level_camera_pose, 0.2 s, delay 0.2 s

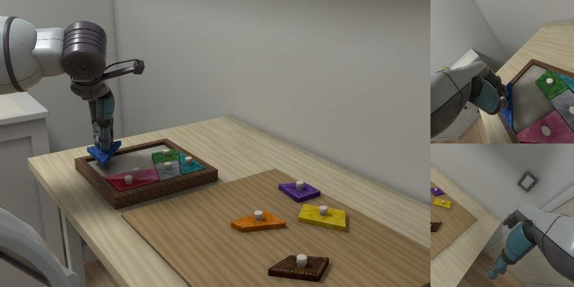R 303 187 441, 0 100 0, 73 0 68, 119, tips 21 -13 152, 30 130 154, 6 130 155. L -253 395 1061, 0 100 0, 25 0 -97, 6, tips 22 -42 153, 33 -67 155, 9 -70 154. Base. Camera 476, 0 36 93, 100 1 0
R576547360500600500573500568119t500500500i500500500m500500500 L437599515500600500525500403006t500500500i500500500m500500500 B500500500

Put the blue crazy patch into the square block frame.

L437602516500600500527500404000t500497500i500501500m500503499
